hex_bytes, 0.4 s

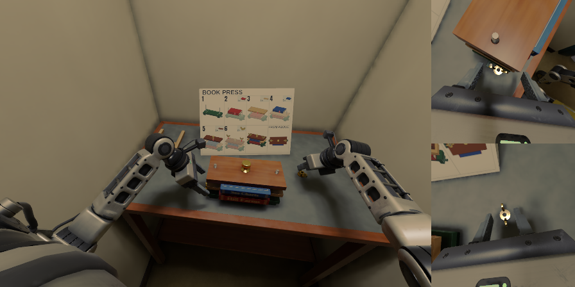R 359 485 440, -7 86 51, 99 0 14, 44. L -42 461 352, 50 86 11, 18 2 -98, 80. Base. Head 26 40. Camera 542, 0 64 77, 100 0 0

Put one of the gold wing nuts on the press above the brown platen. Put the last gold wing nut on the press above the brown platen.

8008008008008008009897407D78907077D491144E800800800800800
